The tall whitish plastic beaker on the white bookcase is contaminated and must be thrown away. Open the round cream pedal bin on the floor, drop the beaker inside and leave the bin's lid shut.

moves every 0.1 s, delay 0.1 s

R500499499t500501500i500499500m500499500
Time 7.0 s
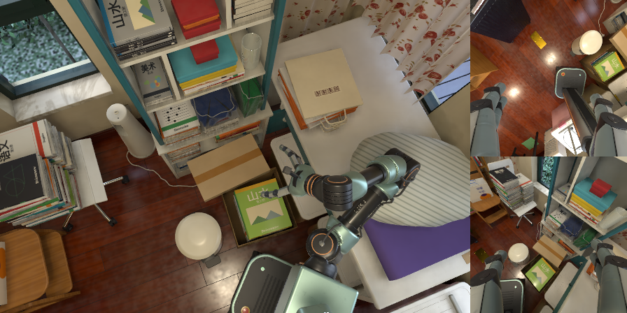C574 R522756310446573541543482589126t500425646i512574647m488574647e613758313 L445781153500600500542500591126t500575645i512426647m488426647e505713101

R497505500499499498500t500509500i500491500m500491500
R492513500497497495500t500512500i500488500m500488500 L501499499
R483525500494494491500t500511499i500489499m500489499
R478536500492492487500t500508499i500490499m500490499
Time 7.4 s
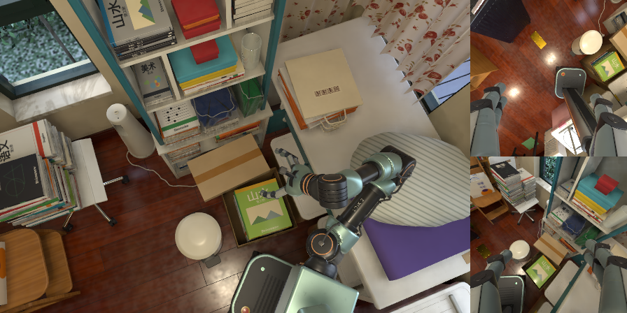C574 R519760310448577537539483590111t500435646i512563647m488563647e610759315 L446781153499600500542500591126t500575645i512426647m488426647e505712101

R475544498490490486500t500506500i500489500m500489500
R476547496488490486500t500506500i500488500m500488500
R478549494487491488500t500506500i500488500m500488500e465524522
R481549491487492489500t500507500i500488500m500488500e469530519
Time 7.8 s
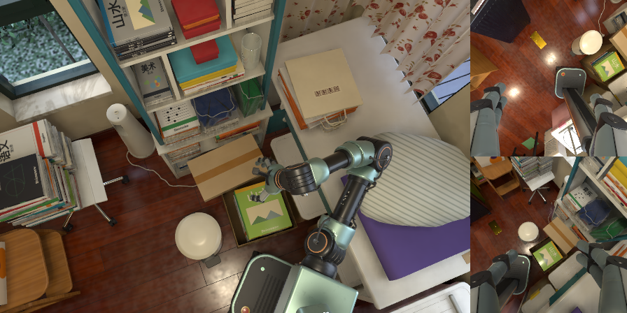C574 R509780309462591517523492597088t500444646i512550647m488550647e597763325 L445781153500600500542500591126t500575645i512426647m488426647e505712101

R482550489486492491500t500508500i500488500m500488500e475530514
R484550488485493492500t500509500i500490500m500490500e484525508
R485550486484495494500t500509500i500495500m500495500e488525505
R487546485484496495500t500509500i500496500m500496500e488536503
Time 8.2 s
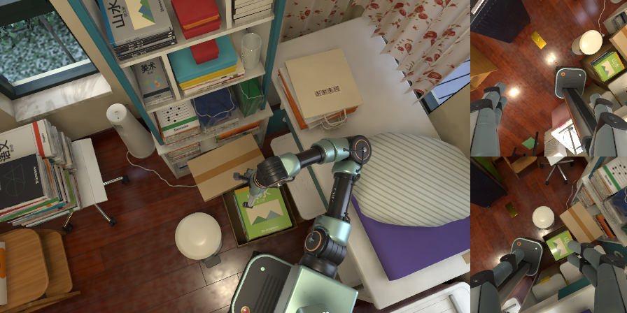C574 R501803303474596492512511599066t500454646i512536647m488536647e586775332 L445781153500600500542500591126t500575645i512426647m488426647e505713101

R488546484484498496500t500509500i500498500m500498500e485550501
R488548483484500497500t500502500i500497500m500497500e487555496
R488550482483501498500t500509499i500491499m500491499
R489549481483503499500t500502500i500499500m500499500
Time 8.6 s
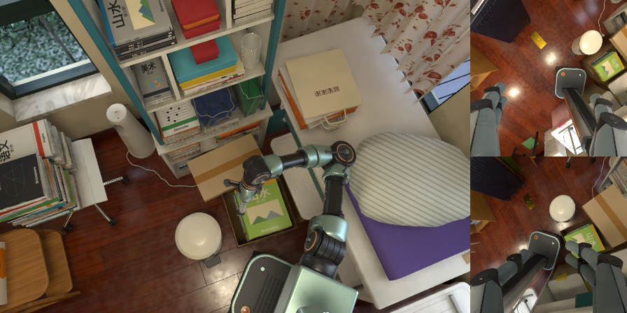C574 R495824296480592468511535593055t500462646i512533647m488533647e580795332 L445781153500600500542500591126t500575645i512426647m488426647e505712101

R489550481483506499500t500502500i500502500m500502500
R489550481484508500500
R489552482484510500500
R489552483485512500500
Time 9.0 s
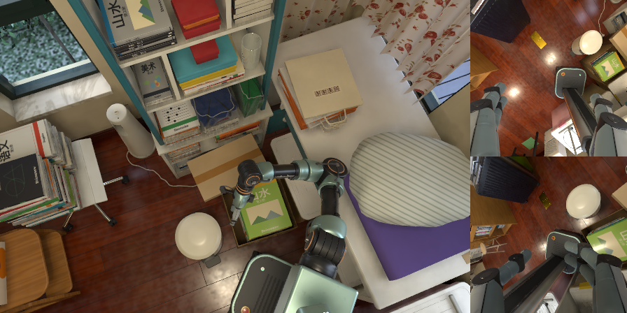C574 R490846287477581447520557579051t500465645i512533646m488533646e580818323 L445781153500600500542500591126t500575645i512426647m488426647e505713101

R489551484487514501500
R489553484488516501500
R489552485490516500500
R489553486491517500500
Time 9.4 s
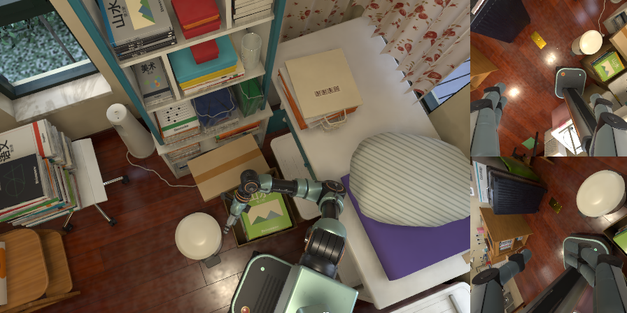C574 R485869281464569438534572561051t500465645i512533646m488533646e583836306 L445781153500600500542500591126t500575645i512426647m488426647e505713101

R490553487493517500500
R492553487495517499500
R492553486496518499500
R492553486498518499500
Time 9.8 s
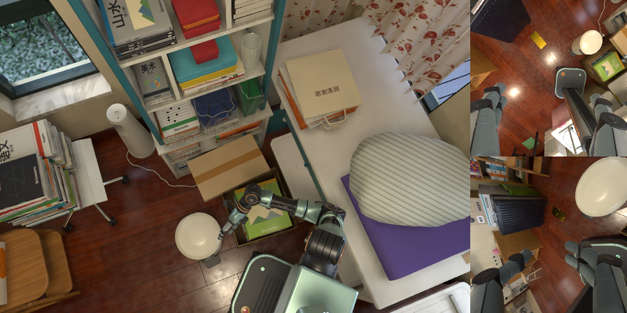C574 R480892275450563441548577542051t500465645i512533646m488533646e584848286 L445781153500600500542500591126t500575645i512426647m488426647e505712101

R492552485499517498500
R492550483500516498500
R491543483501514498500
R492535485502511498500
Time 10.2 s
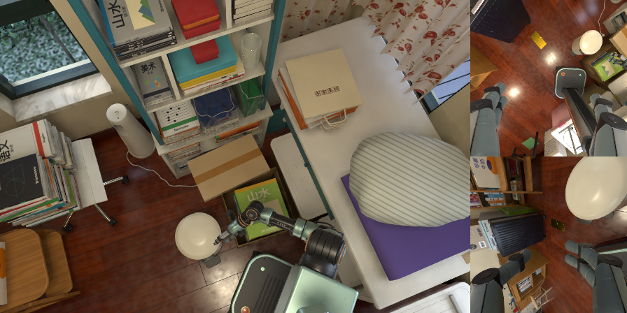C574 R476911269439563452557577529051t500465645i512533646m488533646e582854266 L445781153500600500542500591126t500575645i512426647m488426647e505712101

R494528487503508499500
R495519490502506499500
R497512493501504499500
hold
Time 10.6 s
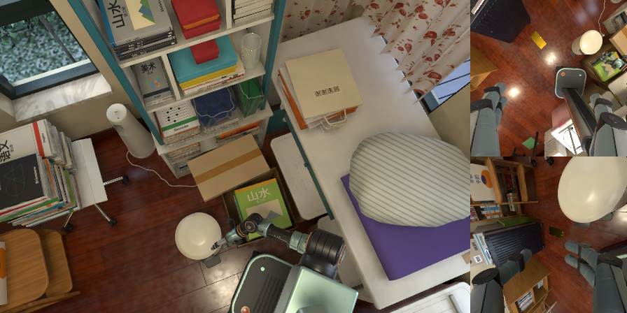C574 R473925263435566463562575523051t500465645i512533646m488533646e578856255 L445781153500600500542500591126t500575645i512426647m488426647e505712101

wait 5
R501499500
hold
hold
hold
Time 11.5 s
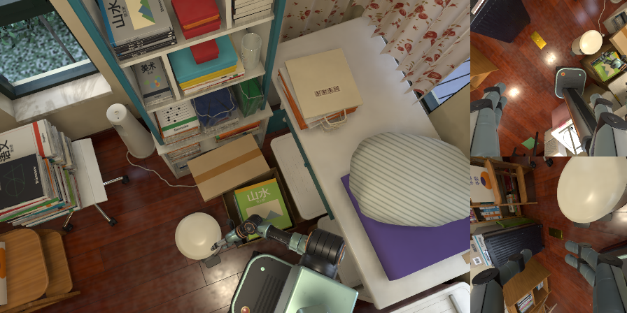C574 R473925263435566463563574523051t500465645i512533646m488533646e577856254 L445781153500600500542500591126t500575645i512426647m488426647e505712101

R501502500 L501502500
R501507500e501508500 L501507500e500508500
R500513500e501515499 L501513500e501515501
R500518500e501520499 L501518500e501520500
R500522500e499520500 L501522500e498522498
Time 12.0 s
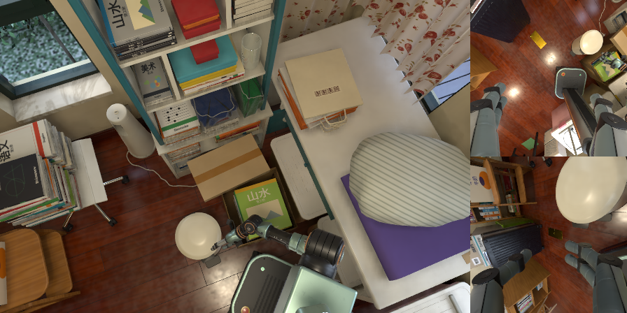C574 R473929263435566463563574523051t500465645i512533646m488533646e577859254 L445784153500600500542500591126t500575645i512426647m488426647e504716101

R501526500e498521500 L501526500e496524496
R501524500e499521500 L501524500e498523498
R500520500e500521500 L501520500e500521500
R500519501e500521500 L502519500e501520500
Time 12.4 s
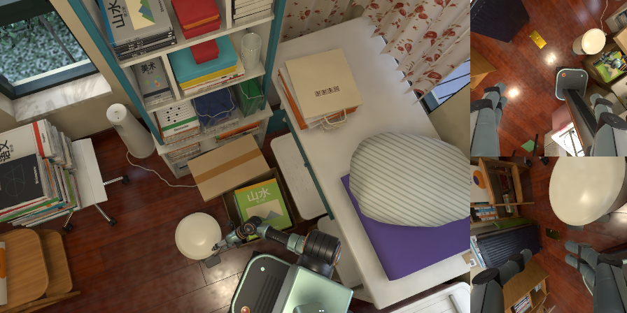C574 R473939263435566463563574523051t500465645i512533646m488533646e577868254 L445795153500600500542500591126t500575645i512426647m488426647e503726100

R501520501e500521500 L502520500e500521500
R501521500e500521500 L501520500e500521500
R500519500e501520499 L501518500e501520501
R500519500e501521499 L501519500e501520501
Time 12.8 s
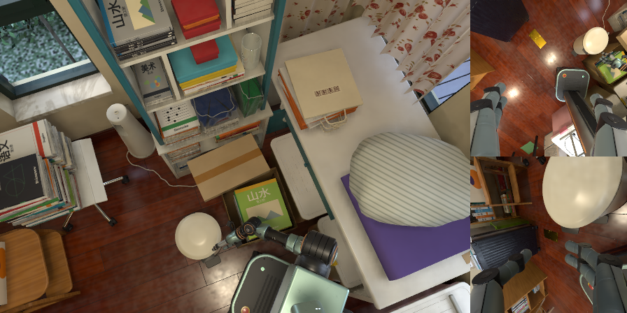C574 R473948263435566463563574523051t500465645i512533646m488533646e577877254 L445804153500600500542500591126t500575645i512426647m488426647e504735099

R501520500e501521499 L501521500e500521500
R501521500e501521499 L501521500e500521500
R500520500e500521500 L501520500e500521500
R500519500e501520500 L501518500e501520501
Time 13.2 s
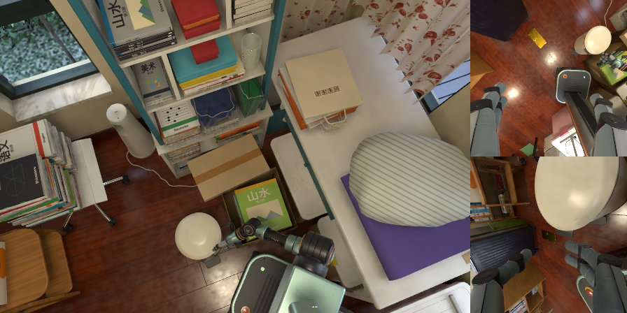C574 R473958263435566463563574523051t500465645i512533646m488533646e577887254 L445813153500600500542500591126t500575645i512426647m488426647e504744100

R501520500e501521500 L501519500e501521500
R501519500e501521499 L501519500e501521501
R500516500e502521499 L501517500e503519502
R500511500e502517499 L501511500e504514504
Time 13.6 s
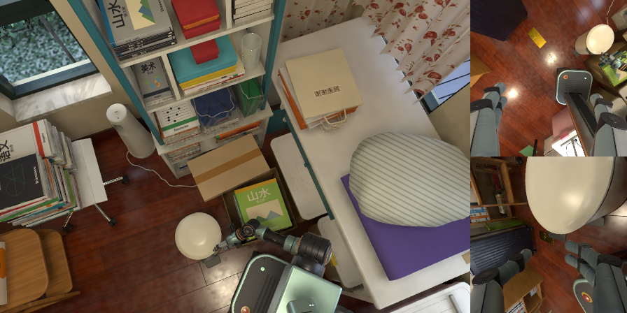C574 R473966263435566463563575523051t500465645i512533646m488533646e577896254 L445822153500600500542500591126t500575645i512426647m488426647e504753100

R501506500
hold
hold
L501501500
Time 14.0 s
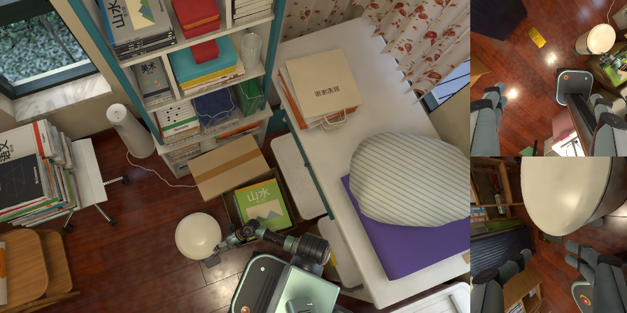C574 R473969263435566463563575523051t500465645i512533646m488533646e578900254 L445824153499600500542500591126t500575645i512426647m488426647e505756101

hold
hold
R499504494497499501500
R496511485492497502500
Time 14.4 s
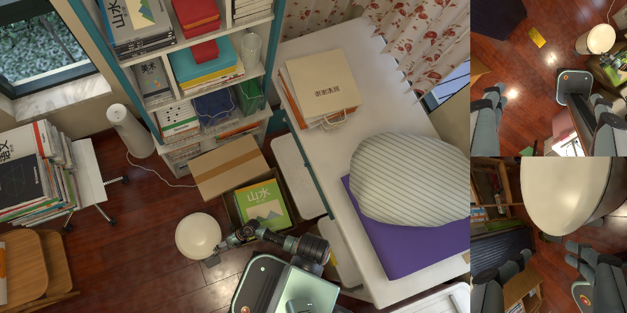C574 R473969263435566463563574523051t500465645i512533646m488533646e577900254 L445825153500600500542500591126t500575645i512426647m488426647e505757101

R493518476488495503500
R491522471485494504500
R491525474486495504500
R493526481489496503500
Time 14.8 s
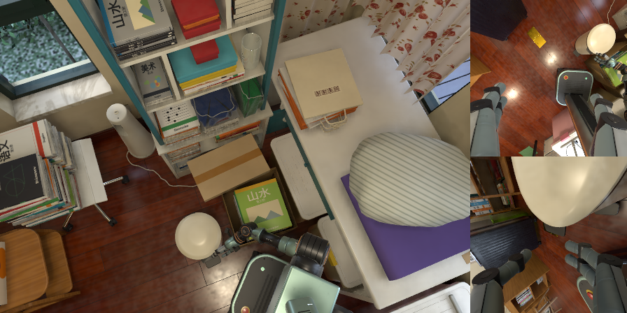C574 R470976254435556449558580514051t500465645i512533646m488533646e569901255 L445825153500600500542500591126t500575645i512426647m488426647e505757100

R493524489
R492520497498499500500
R490514500
R488507502
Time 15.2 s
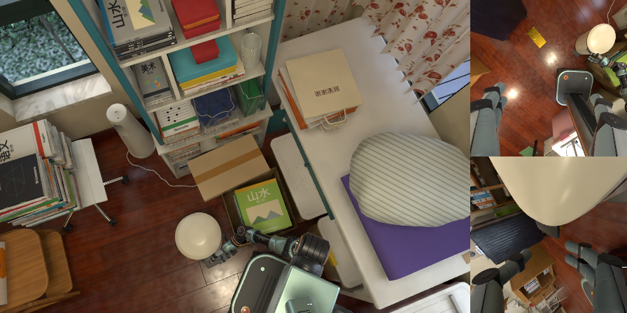C574 R466986248435549441555583508051t500465645i512533646m488533646e555902259 L445825153500600500542500591126t500575645i512426647m488426647e505757100

R487502502
R487499502
R490497501
R494495501
